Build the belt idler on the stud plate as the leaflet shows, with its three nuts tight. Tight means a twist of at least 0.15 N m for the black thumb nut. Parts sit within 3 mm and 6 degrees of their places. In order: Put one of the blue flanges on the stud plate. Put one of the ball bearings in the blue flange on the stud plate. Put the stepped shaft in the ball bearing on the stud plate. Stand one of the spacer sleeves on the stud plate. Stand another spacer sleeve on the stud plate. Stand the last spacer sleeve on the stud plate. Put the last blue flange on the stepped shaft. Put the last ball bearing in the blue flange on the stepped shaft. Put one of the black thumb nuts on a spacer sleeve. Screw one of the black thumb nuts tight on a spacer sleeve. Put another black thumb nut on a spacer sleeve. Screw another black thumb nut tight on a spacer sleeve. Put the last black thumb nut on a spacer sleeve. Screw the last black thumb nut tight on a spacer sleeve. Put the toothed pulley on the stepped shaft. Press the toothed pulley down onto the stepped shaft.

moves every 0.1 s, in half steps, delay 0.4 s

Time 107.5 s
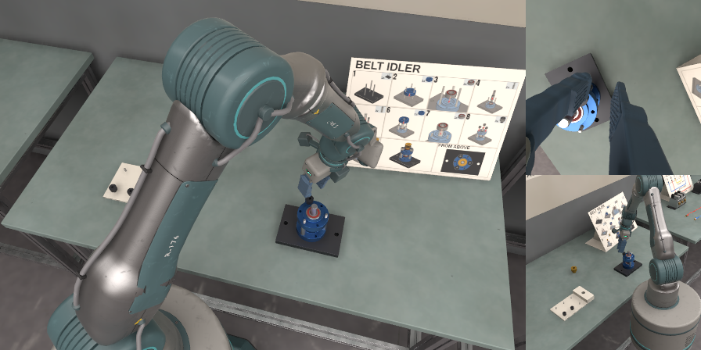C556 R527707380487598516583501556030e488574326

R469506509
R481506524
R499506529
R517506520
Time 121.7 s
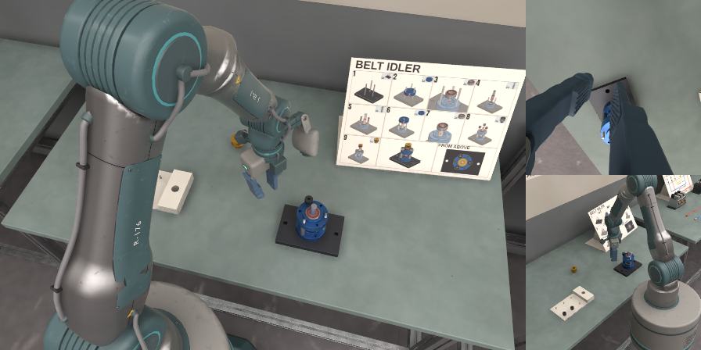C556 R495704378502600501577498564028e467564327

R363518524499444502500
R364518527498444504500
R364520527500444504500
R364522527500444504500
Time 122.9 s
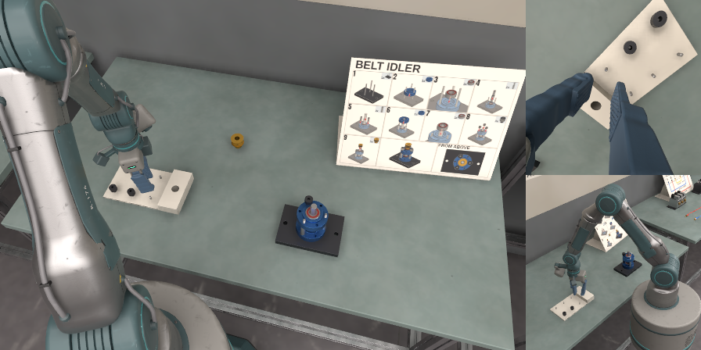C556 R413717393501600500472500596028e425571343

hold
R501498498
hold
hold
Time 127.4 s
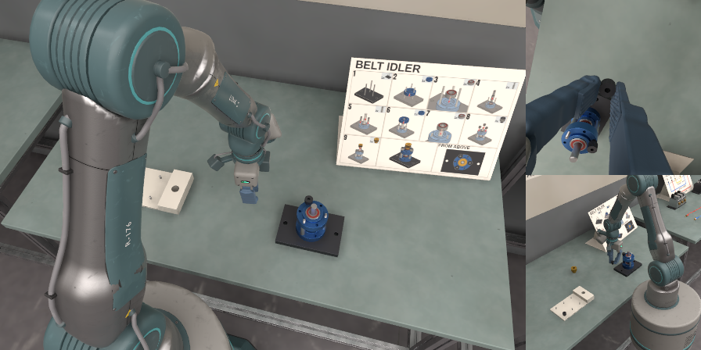C556 R490703373499600501511500599019e462561325

R616508468
R593522474498504499500
R556532485
R526532493499500497500
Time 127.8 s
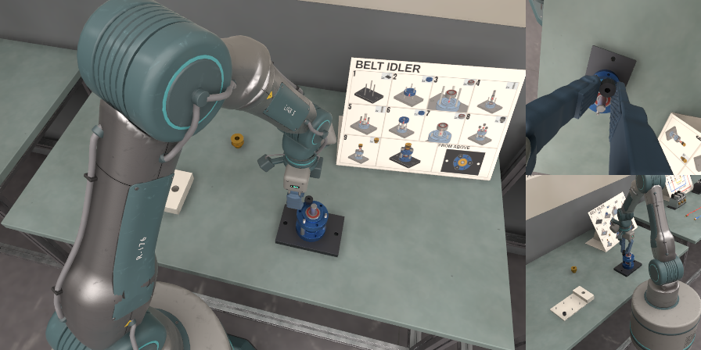C556 R517699366499600501525499597019e473562319

R505520498
hold
hold
hold
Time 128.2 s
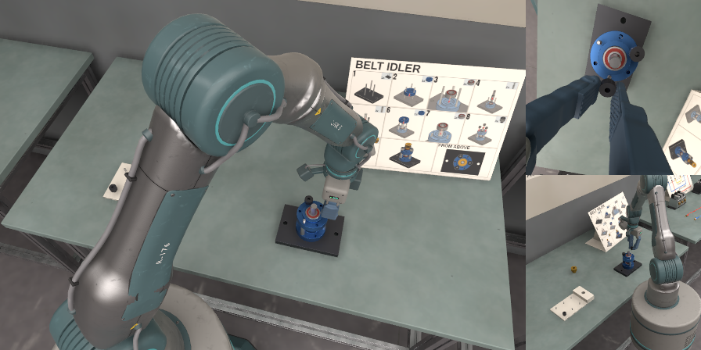C556 R533704362499600500528500596019e484568319

hold
R496498498
R494498499
hold
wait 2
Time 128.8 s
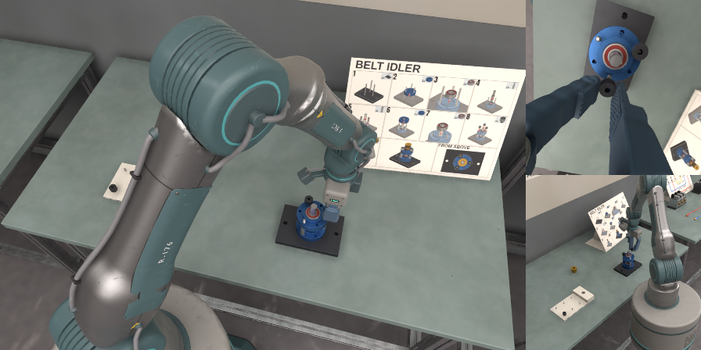C556 R534705362500600500528500596019e486569321

hold
R498498499500500496500
R498500499502500492500
R498502499502500487500
R496502498502500487500
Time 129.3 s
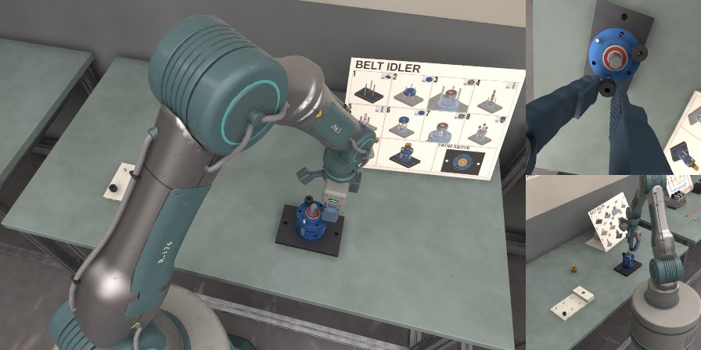C556 R533706362500600500528500596019e486569321

R496502498501500489500
R496502498503500490500
R498504499
R498504499
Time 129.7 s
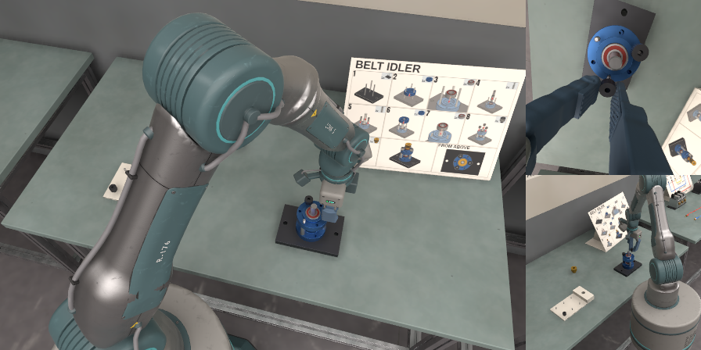C556 R533706362506600501528498596019e485569321

R498506499
R498508499
R496508498
R496508498
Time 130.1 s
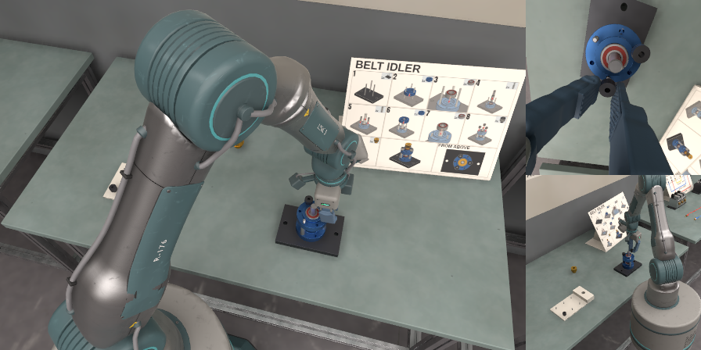C556 R533707362511599502528495596019e483568321

hold
hold
hold
R500498496500532500500
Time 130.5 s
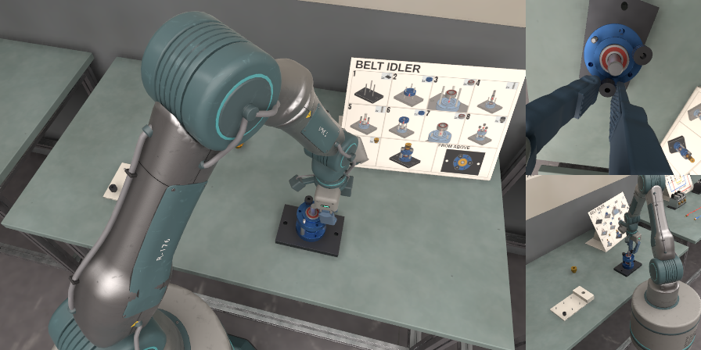C556 R533709362511599502528495596019e484569322

R502498492498564499500
R501498489498586499500
R500498491498586499500
R499498493501560498500
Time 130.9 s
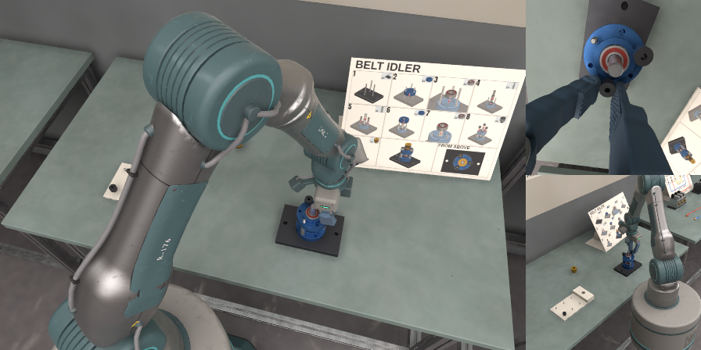C556 R533710362511599502529495596019e484569322

hold
hold
hold
R498498499500500500510
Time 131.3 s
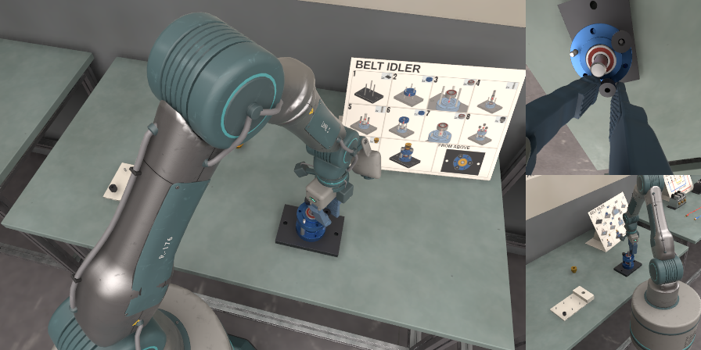C556 R534710360510599495576496565019e485570323

hold
R500498500
R498498499
hold
R498498499
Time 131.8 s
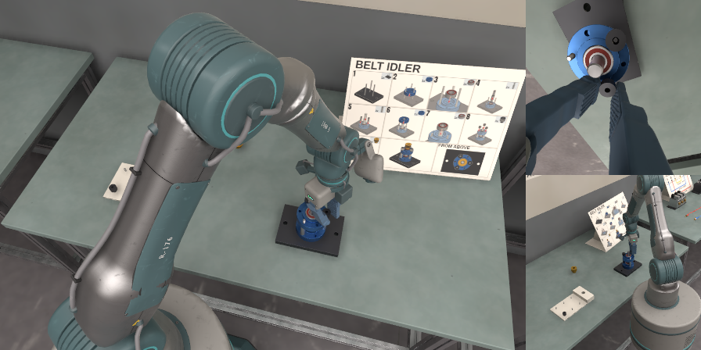C556 R534710360510599495579495561020e485570324

R498488499
R498470499
R505466507495482497500
R522482524482452491500
R524502528478446491500
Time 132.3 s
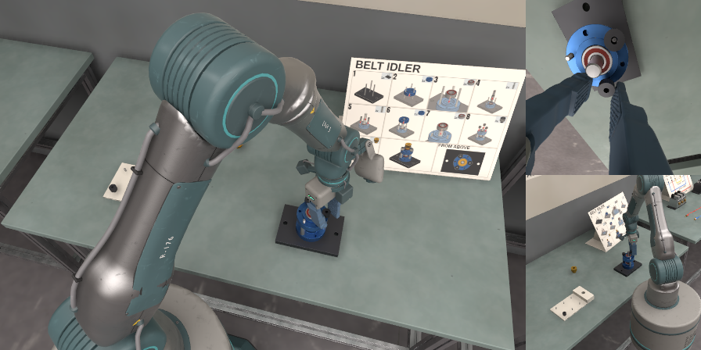C556 R534710360510599495579495561029e485571324

R514512518487468494500
R498510504
R485506504
R486508515
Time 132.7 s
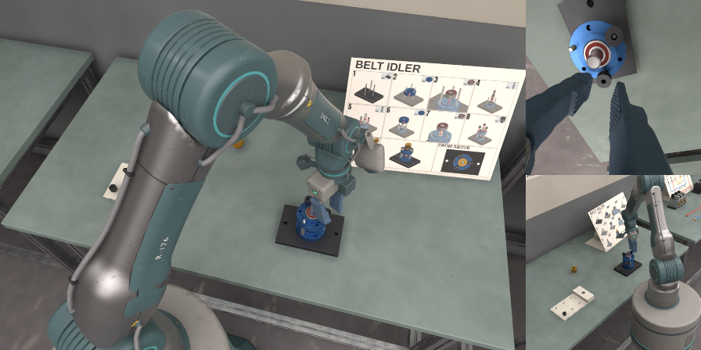C556 R536706362513599492569497572029e483570324

R495508524
R510508521
R523508507
R525508490503502499500
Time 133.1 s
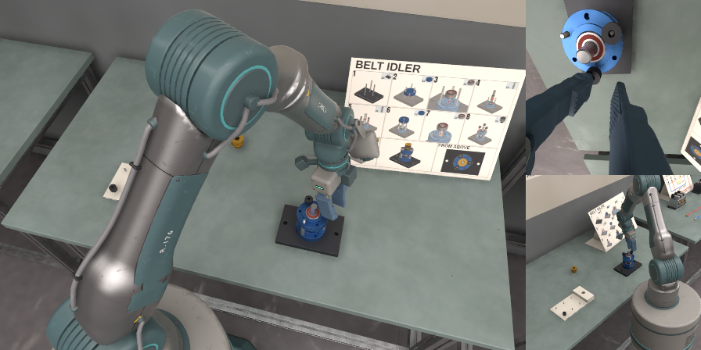C556 R537707365517598488558500582028e484572328

R517508475
R499506470
R478506471
R467504486
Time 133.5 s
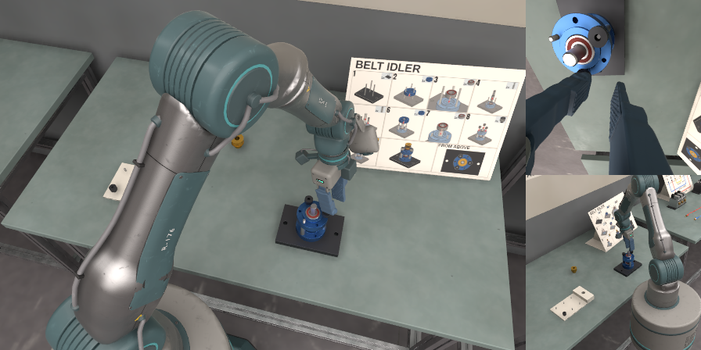C556 R539707368516598487558501582030e485574330

R461506503
R474508521
R496508527
R514508520
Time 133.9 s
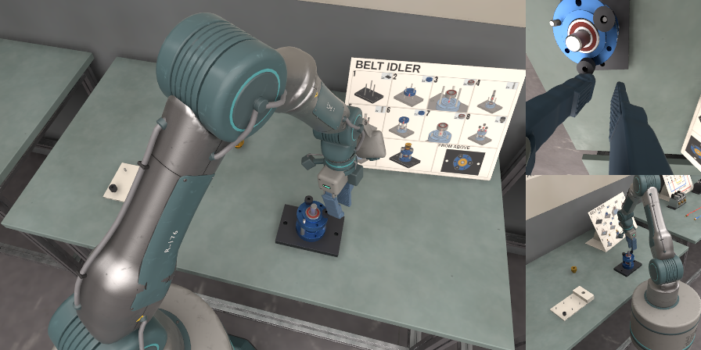C556 R541707365516598488558500581024e485573327

R525508508
R525508490
R517508475
R498506468
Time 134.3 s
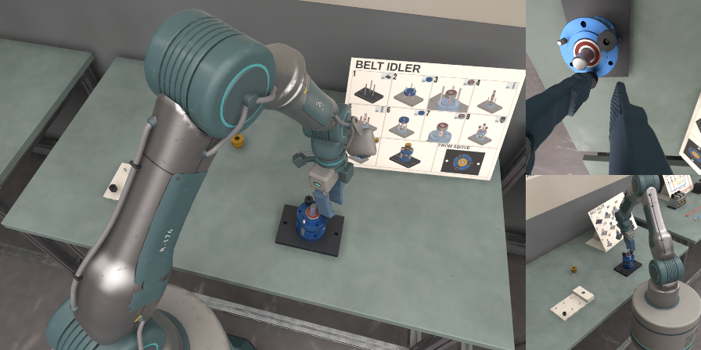C556 R537707367516598487558501582030e483573329

R478504471
R464504487
R460504505
R474508521
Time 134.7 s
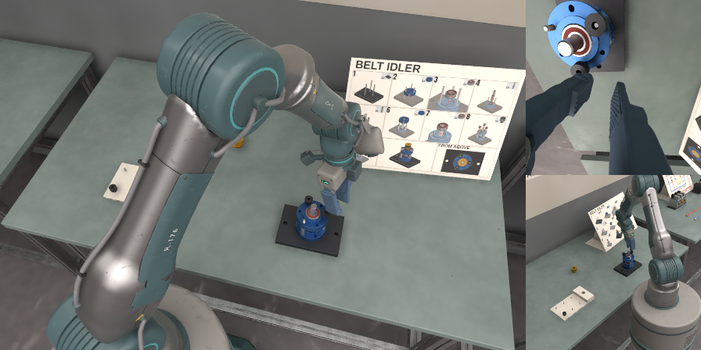C556 R541708367516598487558501581027e486574329

R497508530
R514508520
R525508508
R525508490
